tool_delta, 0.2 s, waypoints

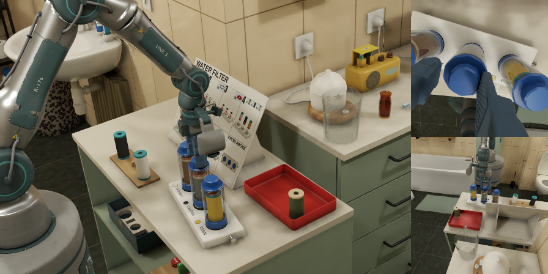R -100 872 1375, 0 100 0, 35 0 -94, 48. Base. Camera 1838, -5 50 86, 100 10 0

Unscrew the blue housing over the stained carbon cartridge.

R497499500500500510500 B500500500
